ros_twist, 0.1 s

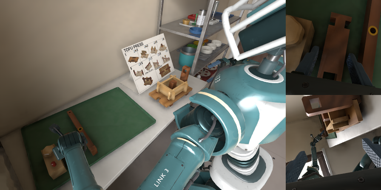R 317 -302 961, 27 91 -31, -6 -31 -95, 110. L 395 544 851, 55 4 -83, 7 -100 0, 57. Base. Camera -54 525 1448, 59 -48 -64, -61 -79 3

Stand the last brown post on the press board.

right_twist: {linear: {x: 0.000, y: 0.000, z: 0.000}, angular: {x: 0.00, y: 0.00, z: 0.00}}
right_gripper: {position: 0.110}
left_twist: {linear: {x: -0.001, y: 0.002, z: -0.031}, angular: {x: 0.00, y: 0.00, z: 0.00}}
left_gripper: {position: 0.057}
cmd_vel: {linear: {x: 0.000, y: 0.000}, angular: {z: 0.00}}
